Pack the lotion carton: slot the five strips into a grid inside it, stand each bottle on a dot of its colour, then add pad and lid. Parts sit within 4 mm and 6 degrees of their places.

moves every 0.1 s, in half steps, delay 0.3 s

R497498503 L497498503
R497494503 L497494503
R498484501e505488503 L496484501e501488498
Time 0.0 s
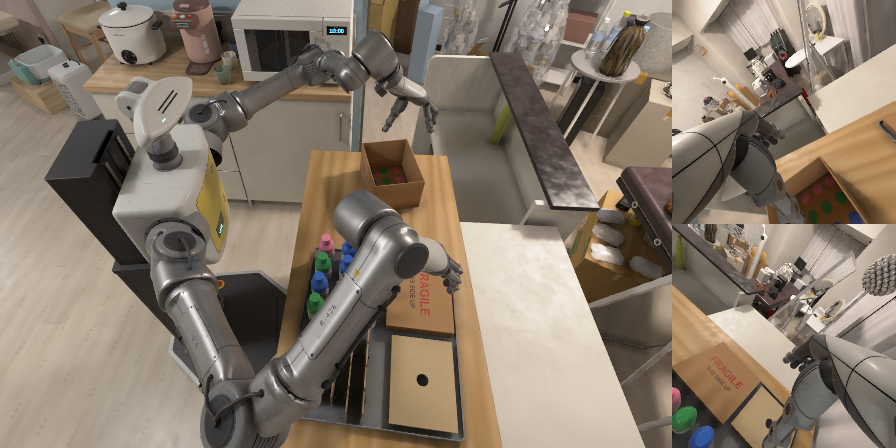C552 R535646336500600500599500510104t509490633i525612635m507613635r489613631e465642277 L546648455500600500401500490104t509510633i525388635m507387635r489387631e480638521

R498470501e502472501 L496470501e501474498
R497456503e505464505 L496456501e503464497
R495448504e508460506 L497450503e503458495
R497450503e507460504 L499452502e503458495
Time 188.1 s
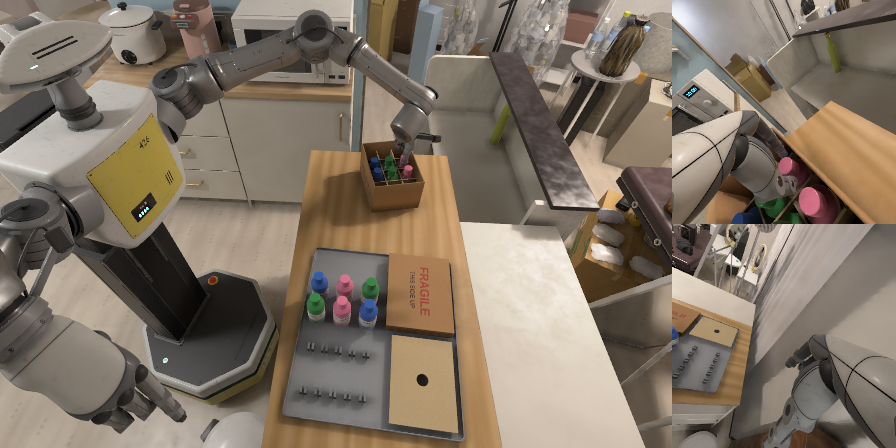C552 R439614279500600500588500452072t509490633i517608636m506547581r489543572e341594259 L553694478500600500484500401016t515472634i516426635m507454579r489457571e482604493

L506488440
L506502448
L503502468
L499500488
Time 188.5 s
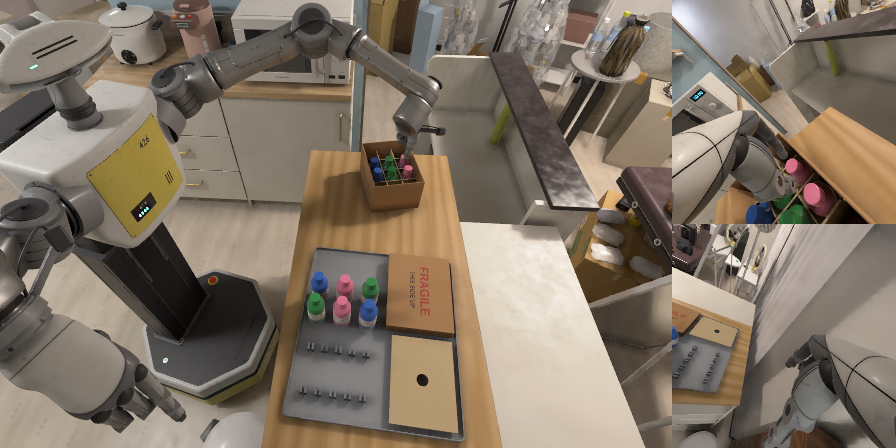C552 R439614279500600500588500452072t509490633i517608636m506547581r489543572e341593259 L554684473500600500484500401016t515472634i516426635m507454580r489456571e482600490

L496498499
hold
hold
L498508501
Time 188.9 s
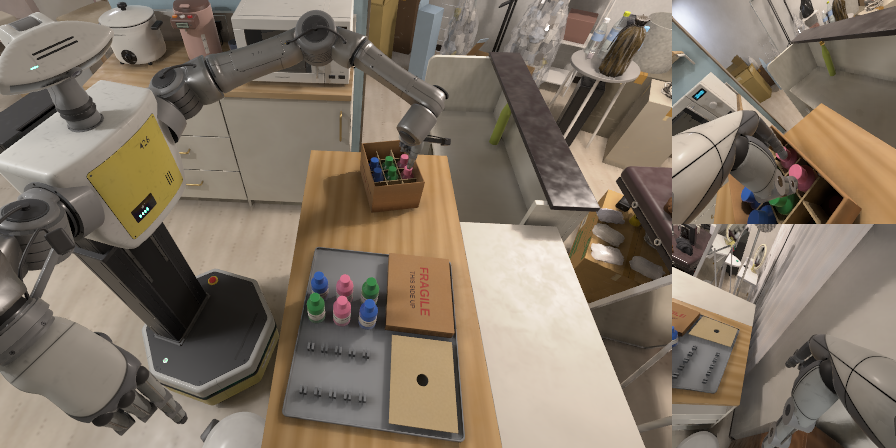C552 R440614278500600500588500452072t509490633i517608636m506547581r489543572e341594259 L555685464500600500484500401016t515472634i516426635m507454580r489456571e484601484

L498516501
L499528502
L497534503
L496530501
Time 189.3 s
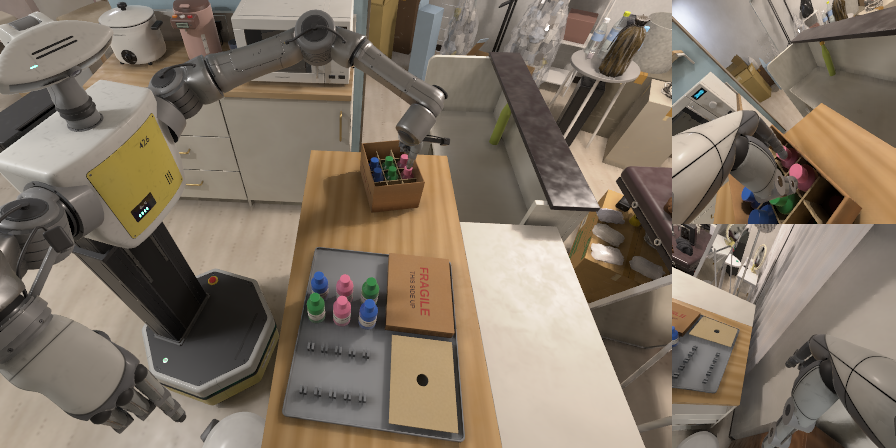C552 R439614279500600500588500452072t509490633i517608636m506547581r489543572e341593259 L555686464500600500484500401016t515472634i516426635m507454580r489456571e484602484

L496520501
L499508502
hold
hold
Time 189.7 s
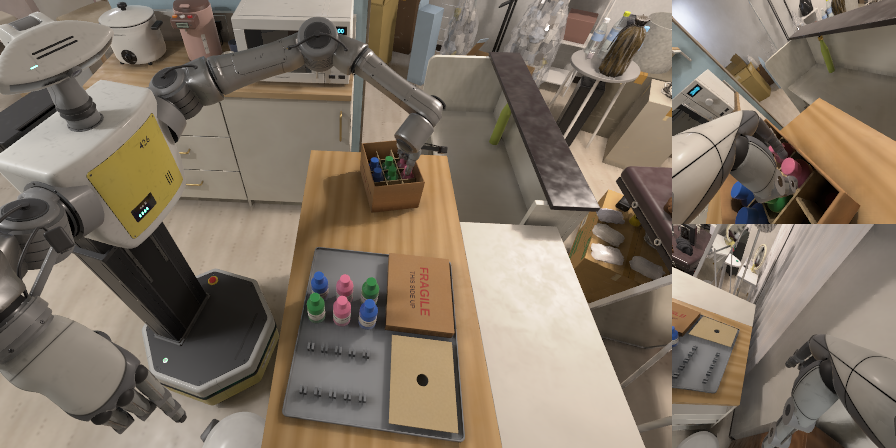C552 R439614279500600500588500452072t509490633i517608636m506547581r489543572e341594259 L555692464500600500484500401016t515472634i516426635m507454580r489456571e485605484

Lt500498500i500502500
Lt501495500i500505500
Lt501495500
Lt501495500i501506500
Lt500499500i500502500
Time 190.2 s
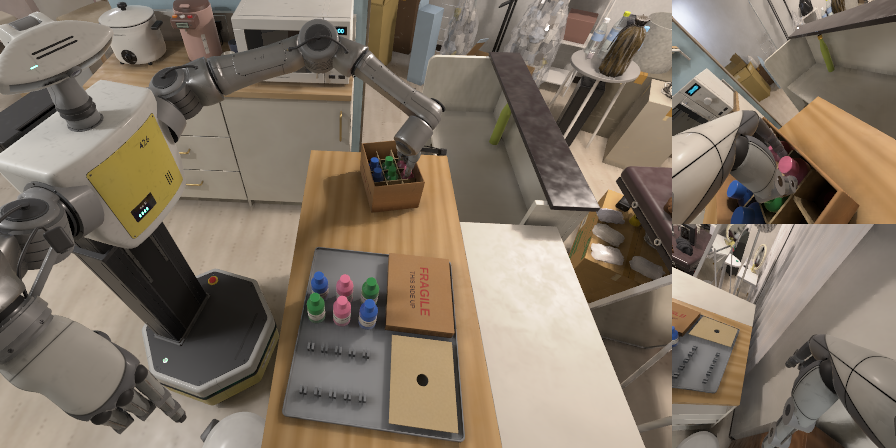C552 R439614279500600500588500452072t509490633i517608636m506547581r489543572e341593259 L555694464500600500484500401015t515471634i516427636m507454580r489456571e485606483

Lt500495498i501507498m500499499r500500499
Lt501489497i502512496m500500497r500500497
Lt501485495i502515495m500500496
Lt501485496i502513496r500500497
Lt501485496m500500497r500500497
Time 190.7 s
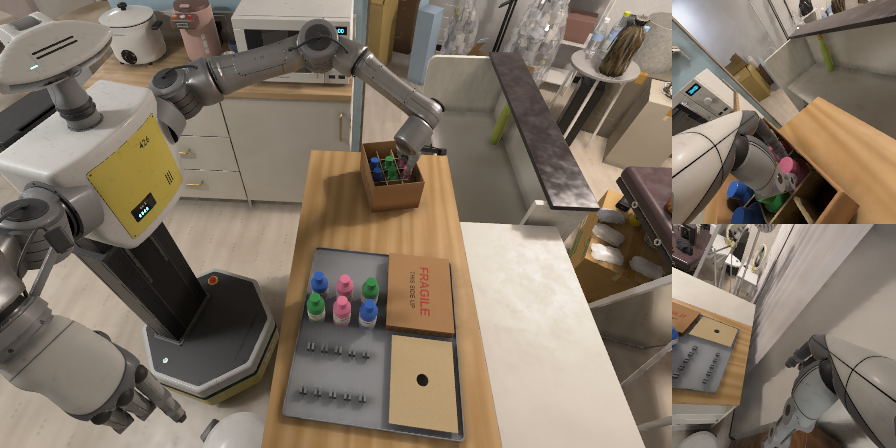C552 R439614279500600500588500452072t509490633i517608636m506547581r489543572e341593259 L555694465500600500484500401010t515468634i516430636m507453580r489456571e485606484

Lt501486496i502513496m500500497r500500497
Lt501486496m500500497r500500497
Lt501486496m500500497r500499497
Lt501486496m500500497r500499497
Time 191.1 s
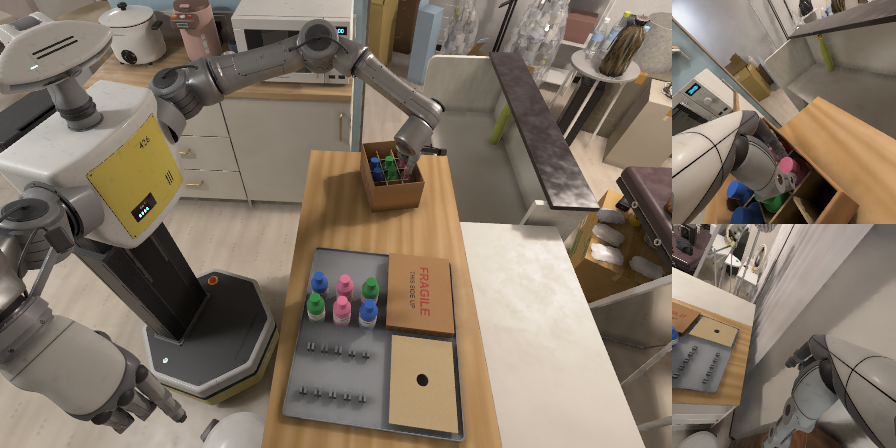C552 R439614279500600500588500452072t509490633i517608636m506547581r489543572e341594259 L555694464500600500484500401009t516468634i517432635m507453576r489456567e485606483

L498492501t501486496m500500497r500499497
L497488503t501486496m500500497r500499498
L497490505t502486496m500499497r500499498
L500498508t502486496r500499499
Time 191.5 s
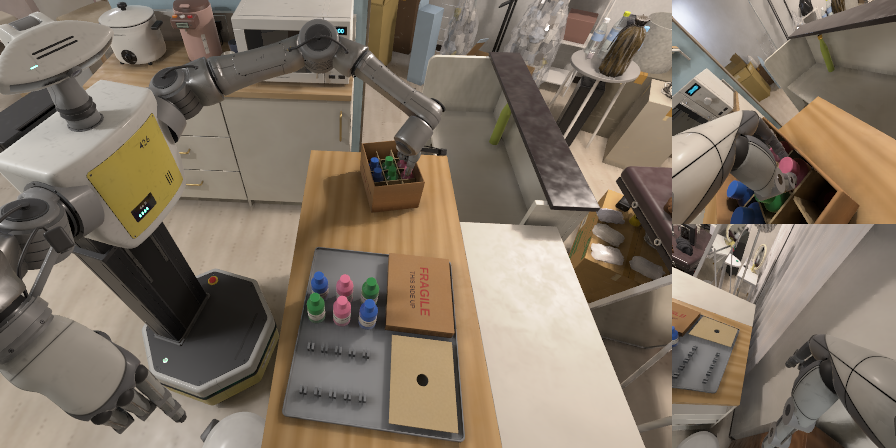C552 R439614279500600500588500452072t509490633i517608636m506547581r489543572e341593259 L555694464500600500484500401009t516468634i517432635m507453572r489456563e485606484

L500504506
L499506502t501489497i501510497r500499500
Lt500496499i500503499r499500500
Lt500501500i500499500r500501500
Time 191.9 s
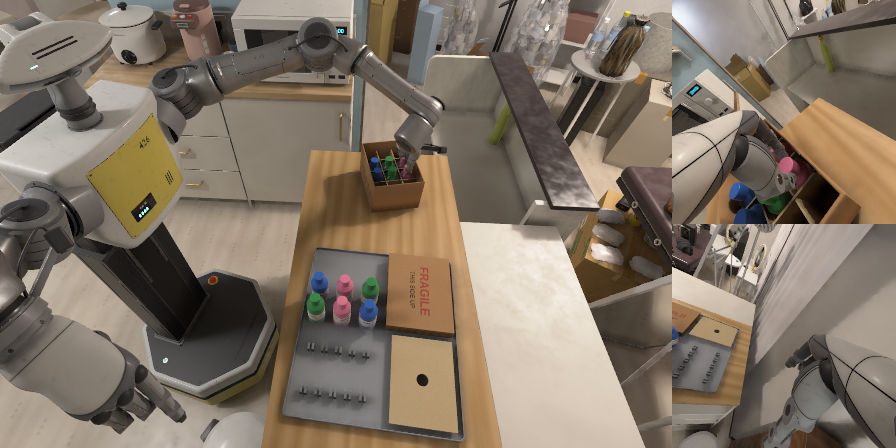C552 R439614279500600500588500452072t509490633i517608636m506547581r489543572e341593259 L555693465500600500484500401009t516468634i517432635m507452568r489454561e485606484

L497498503r500501500
Lt500501500
Lt500501500i500499500
Lt499503500i500498500
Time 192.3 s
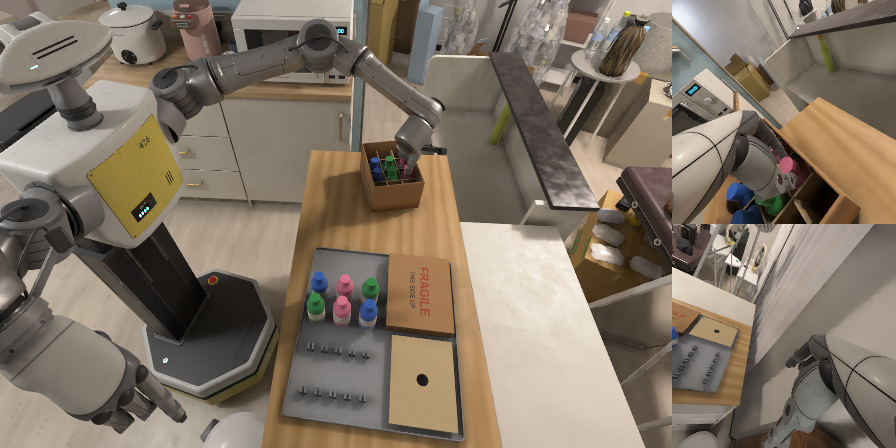C552 R439614279500600500588500452072t509490633i517608636m506547581r489543572e341593259 L555694465500600500484500401011t515468634i516430635m507452568r489454561e485606484

L498498501i500498500
Lm500501502r500500502
Li500499500m500501506r500501506
Lm500500506r500502508
Li500499500m500500507r500502507
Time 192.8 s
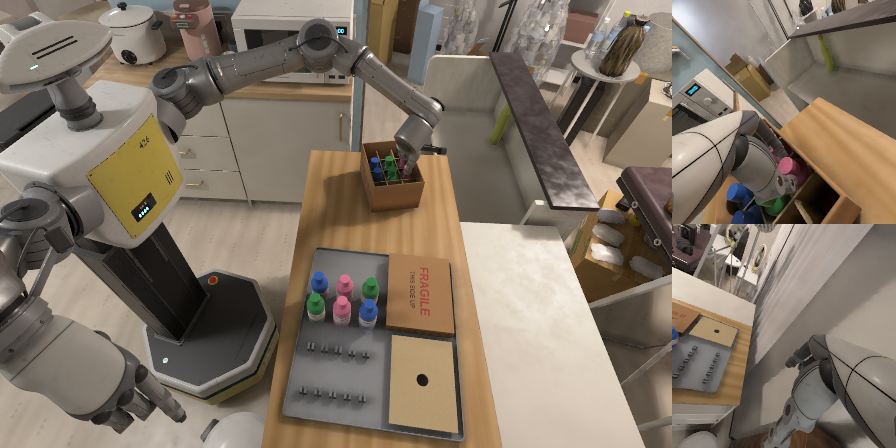C552 R439614279500600500588500452072t509490633i517608636m506547581r489543572e341593259 L555694465500600500484500401015t515471634i516428635m507452568r489455561e485606484

Lm500500503r500501505
Lm499500502r500500503
Lm499500502
L499496502
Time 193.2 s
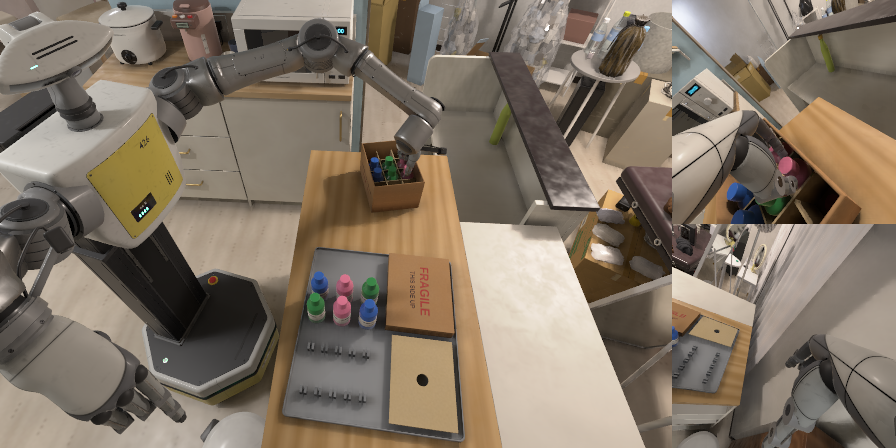C552 R439614279500600500588500452072t509490633i517608636m506547581r489543572e341593259 L555694465500600500484500401016t515472634i516427635m507453574r489456567e485606484

L499486502m500500502
L498468501t500502500i500499500m500500503
L493444491t499504500i500496500
L489430476500504500500
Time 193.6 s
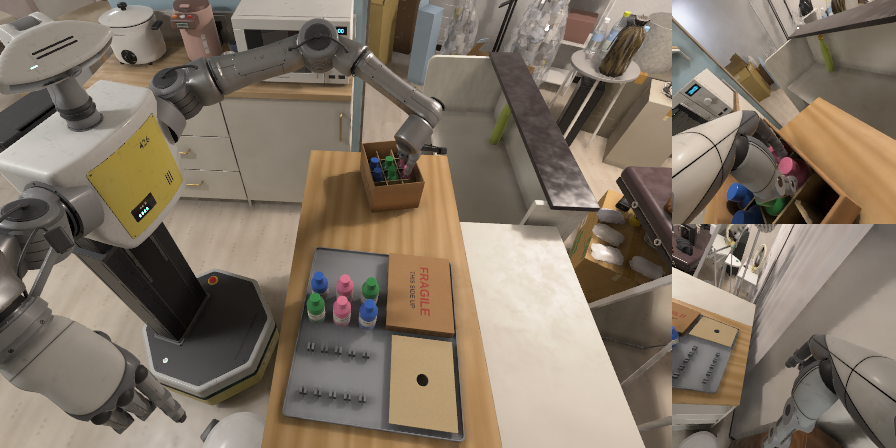C552 R439614278500600500588500452072t509490633i517608636m506547581r489543572e341593259 L555693465500600500484500401016t515472634i516426635m506453578r489457571e485606484

L479450448500514500500
L471480421500524500500e501476468
L466498404500528500500t500501500
L466502397500526500500
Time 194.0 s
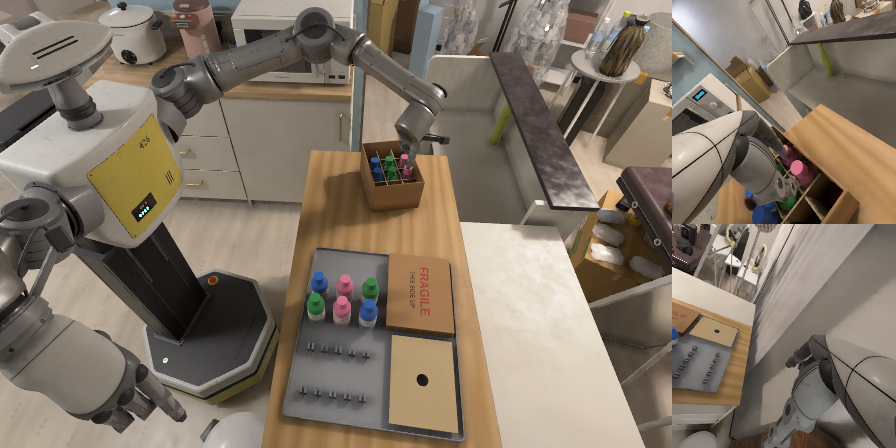C552 R439614279500600500588500452072t509490633i517608636m506547581r489543572e341593259 L554681461500600500481500402021t514476634i517422636m507453580r489457571e483600485

L465504400500526500500
L464504402498526501500
L464504402498526501500
L463504400500526500500
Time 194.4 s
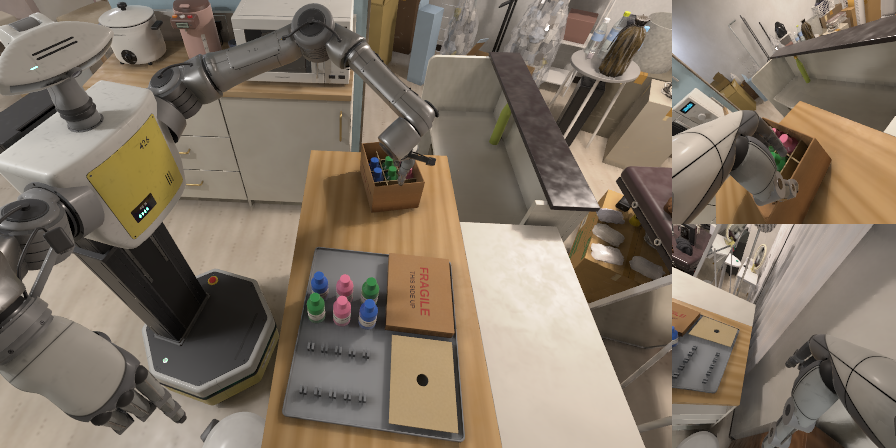C552 R439614278500600500588500452072t509490633i517608636m506547581r489543572e341594259 L546681440501600500462501408023t514476634i517422636m507453580r489457571e484596477

L465506400500526500500
L466504402498526501500
L466504402498528501500e502500433
L464504402498528501500
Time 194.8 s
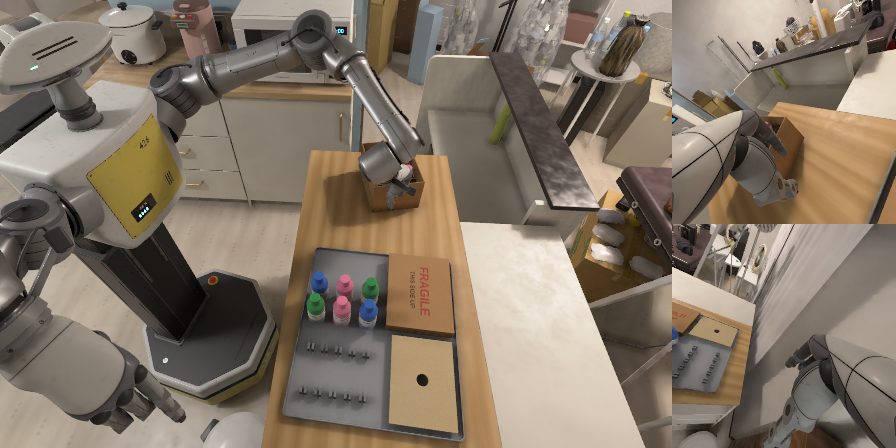C552 R439614278500600500588500452072t509490633i517608636m506547581r489543572e341594259 L538682418501600501444501417023t514477634i517422636m507453580r489457571e485595466

L464504402500526500500
L465504400500526500500
L465504400498526501500
L466504404498526501500
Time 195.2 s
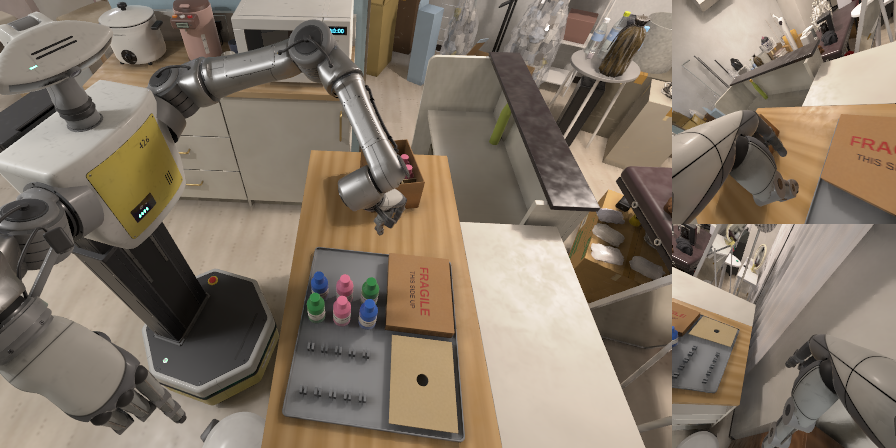C552 R439614278500600500588500452072t509490633i517608636m506547581r489543572e341593259 L531684395500600500428500430023t514477634i517422636m507453580r489457571e485594452

L466504410498526499500
L471504419498522499500
L477502440498516501500
L486500465498510501500
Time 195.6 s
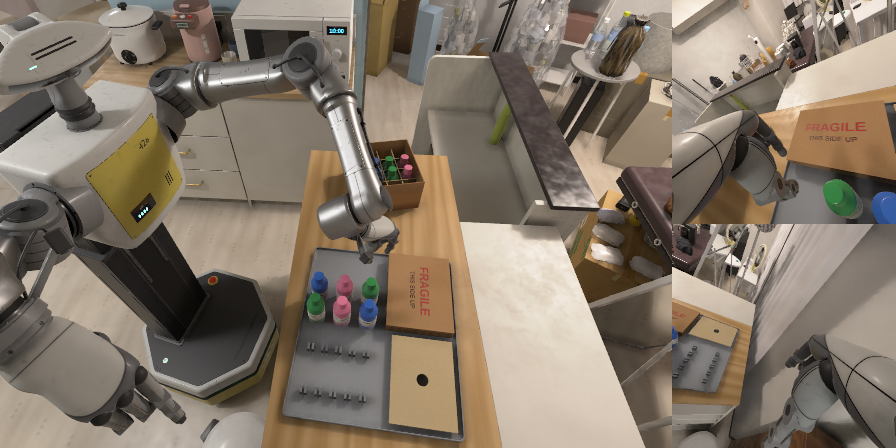C552 R439614278500600500588500452072t509490633i517608636m506547581r489543572e341593259 L524685376500600501417500444023t514477634i517422636m507453580r489457571e483596437

L494498487
L498498499499502498500
hold
hold
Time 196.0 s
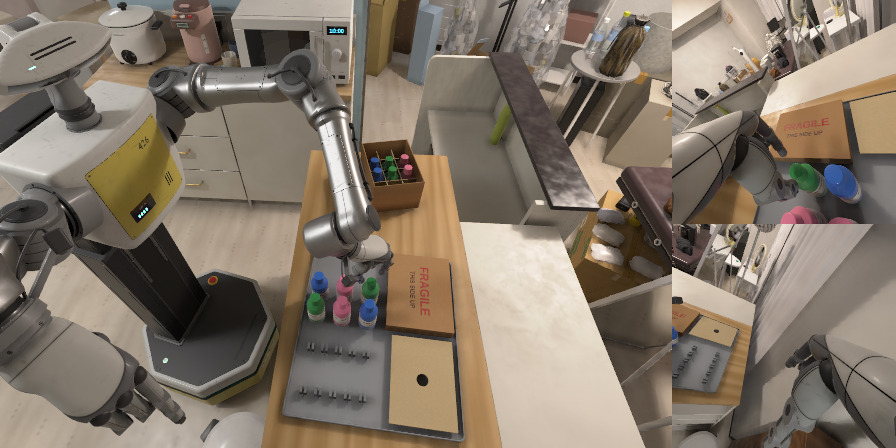C552 R439614278500600500588500452072t509490633i517608636m506547581r489543572e341593259 L519686361500600500411500455023t514477634i517422636m507453580r489457571e481598428

L499504502
L499514502
L501524504
L501528504
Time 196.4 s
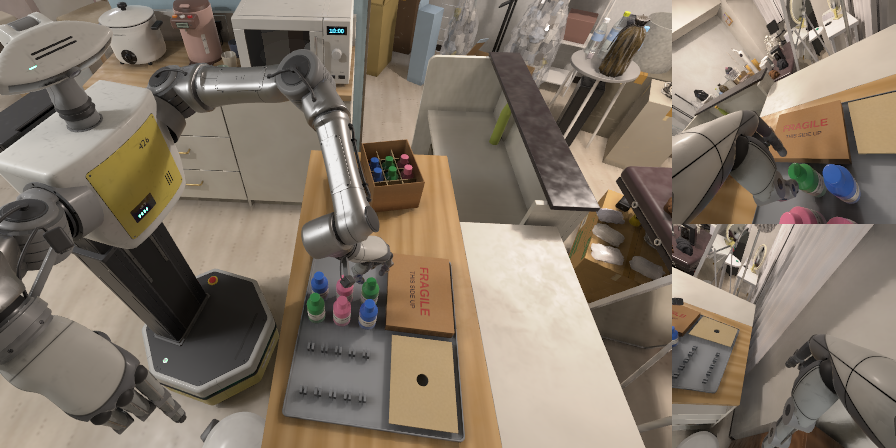C552 R439614278500600500588500452072t509490633i517608636m506547581r489543572e341593259 L519686361500600500410500456023t514477634i517422636m507453580r489457571e481598428

L501524502
L499516502
L497508503
hold
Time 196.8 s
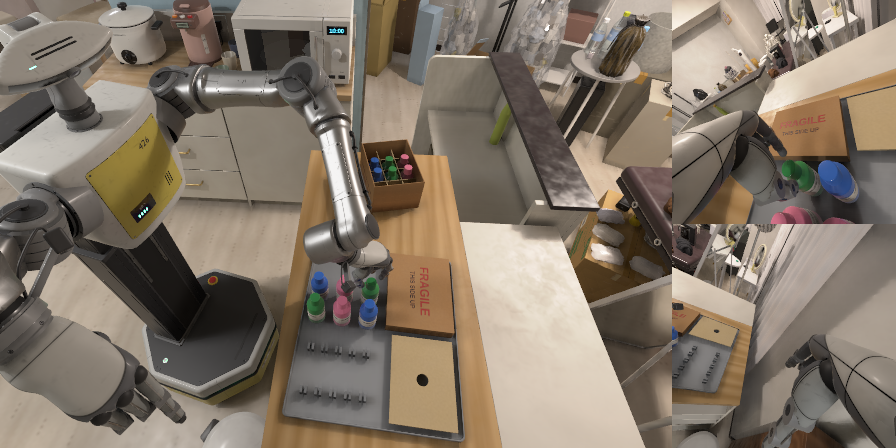C552 R439614278500600500588500452072t509490633i517608636m506547581r489543572e341593259 L520691361500600500410500456023t514477634i517422636m507453580r489457571e481601427

L499498502
Lt500498500i499502500
Lt501495500i500505500
Li500505500
Lt501495500i500506500
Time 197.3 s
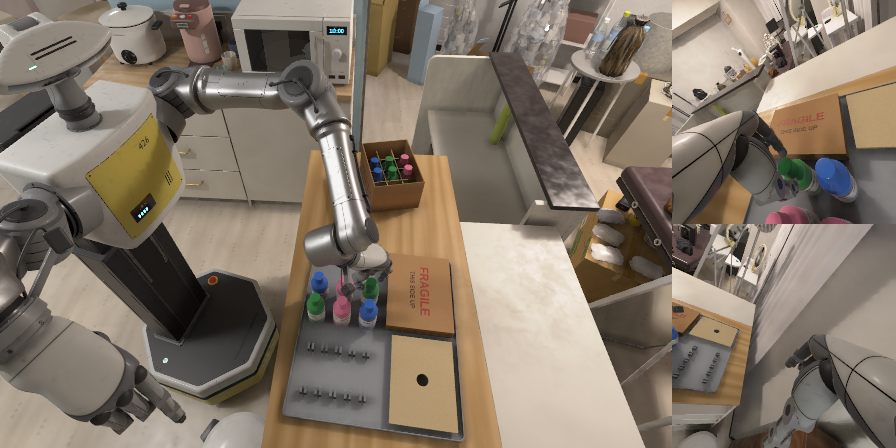C552 R439614278500600500588500452072t509490633i517608636m506547581r489543572e341593259 L520693361500600500410500456023t514477634i517422636m507453580r489457571e482603426

Lt501496500i500506500
Lt501496500i500506500
Lt500496500i500506500
Lt500499500i500501499
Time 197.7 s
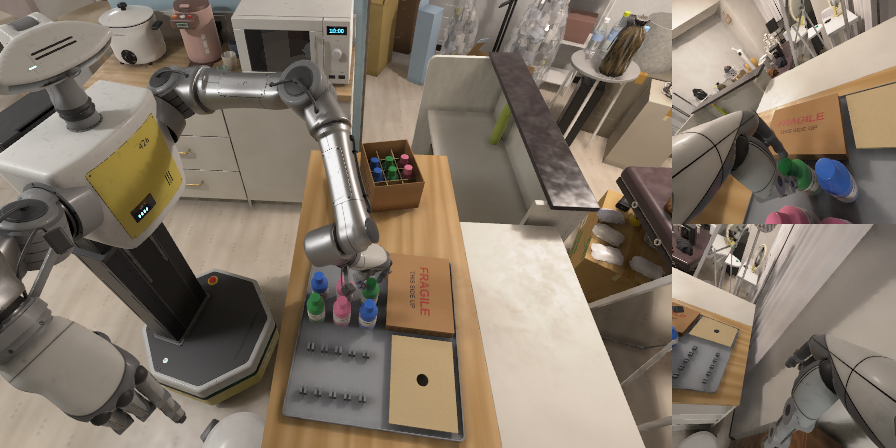C552 R439614278500600500588500452072t509490633i517608636m506547581r489543572e341593259 L520693361500600500410500456014t515471634i516427636m507453580r489457571e482603426

Lt500496499i501507498m500500499
Lt501490497i502511496m500500497r500500497
Lt501486496i502515496
Lt501486496m500500496r500500497
Lt501486496m500500497r500500497
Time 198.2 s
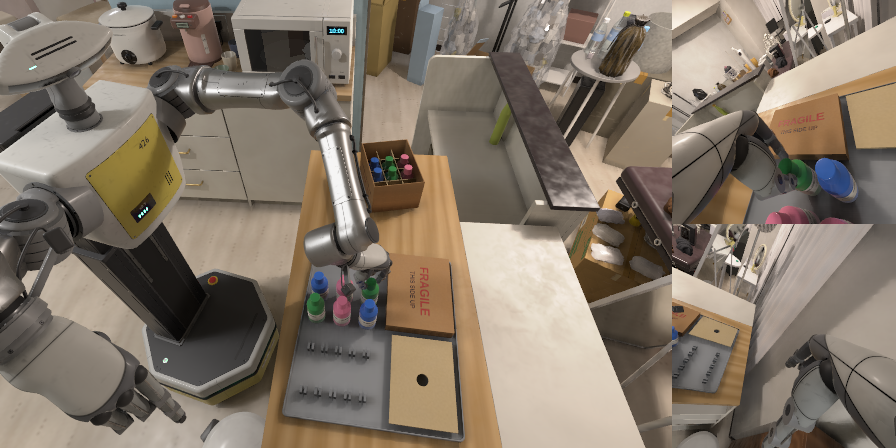C552 R439614278500600500588500452072t509490633i517608636m506547581r489543572e341593259 L520693361500600500410500456011t515469634i517431635m507453580r489457571e482603426

Lt501486496m500500497r500500497
Lt501486496m500500497r500500497
Lt501486496m500500497r500499497
Lt501486496m500500497r500499497
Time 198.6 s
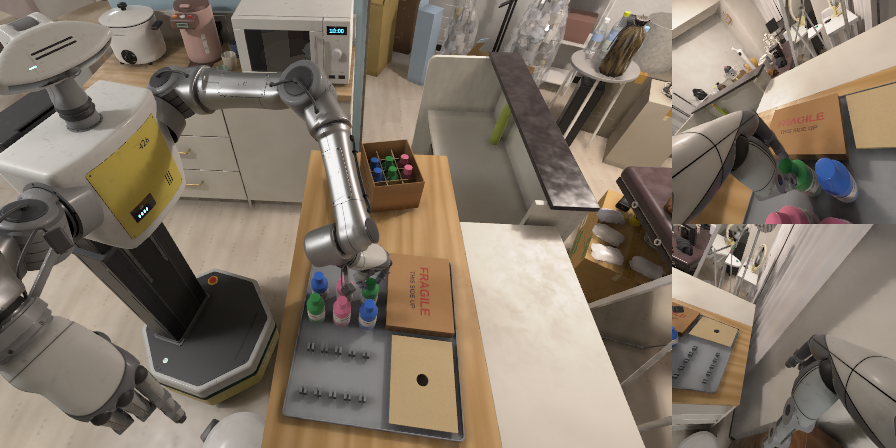C552 R439614278500600500588500452072t509490633i517608636m506547581r489543572e341593259 L520693361500600500410500456009t515468634i517432635m507453576r489457568e482603426

Lt501486496m500500497r500499497
L497496505t501486496m500500497
Lt501486496m500500497r500499498
Lt501487496m500499498
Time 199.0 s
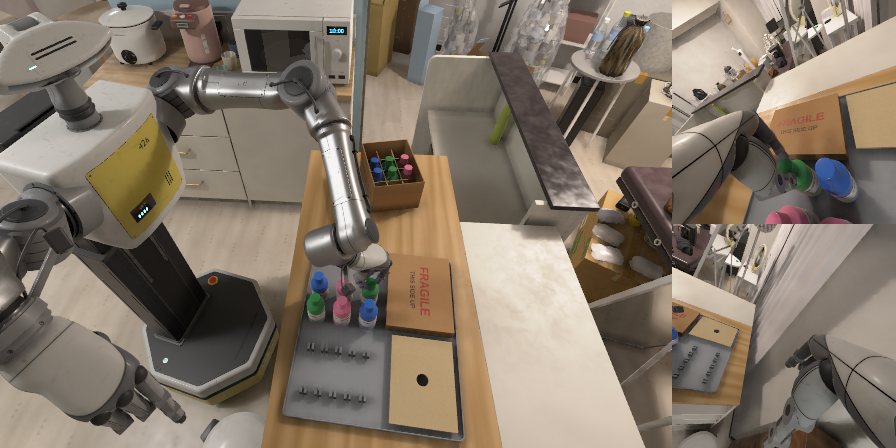C552 R439614278500600500588500452072t509490633i517608636m506547581r489543572e341593259 L520693361500600500410500456009t515468634i517432635m507453572r489456564e482603426

Lt501487496m500499498r500498499
Lt501487496
L499490502t501486497m500499499
L499478502t501486497
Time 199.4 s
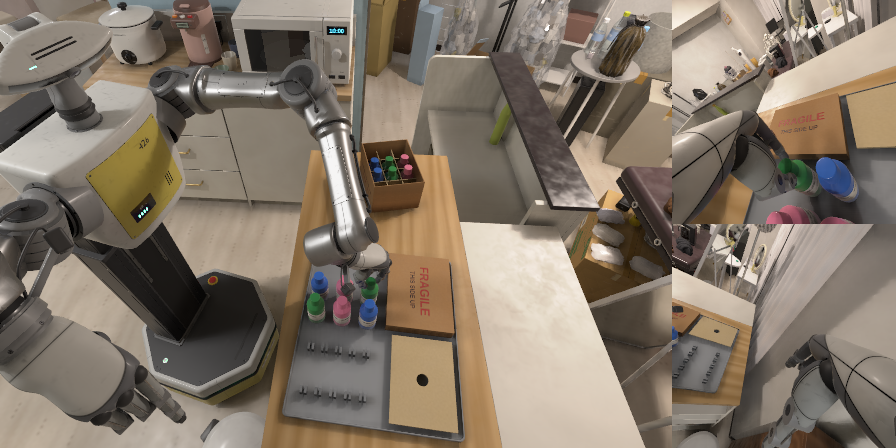C552 R439614278500600500588500452072t509490633i517608636m506547581r489543572e341593259 L520693361500600500410500456009t515468634i517432635m507453569r489455561e482603426

L499454502t501486497
L499424504t501486496
L499404504t501486496
L498394507t501486496
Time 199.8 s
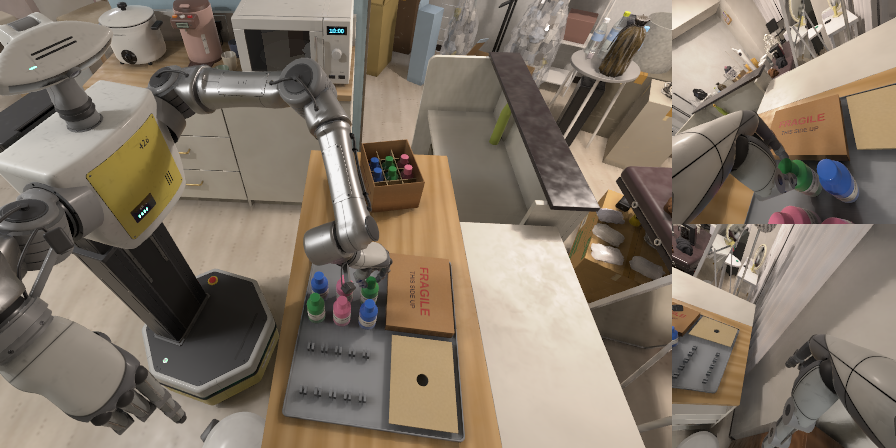C552 R439614278500600500588500452072t509490633i517608636m506547581r489543572e341593259 L520691361500600500410500456010t515468634i517432635m507451567r489453560e482602427

L500400523t501487496
L505416553t501487496
L509444581t501487496
L512474601t501487496
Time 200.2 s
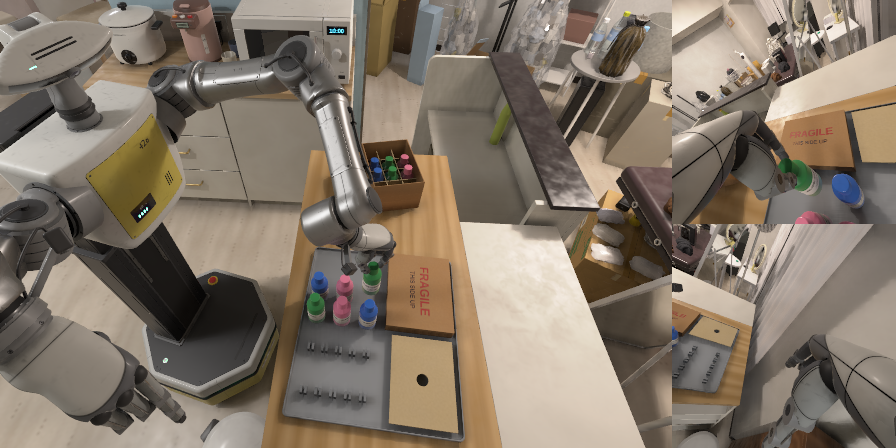C552 R439614278500600500588500452072t509490633i517608636m506547581r489543572e341593259 L520675361501600500410501456010t515468634i517432636m507451567r489453561e479591431

L515492610t501487496e503482589
L515500610t501487496e499488590
L512500609t501487496e497494590
L512500609t501487496e492496590
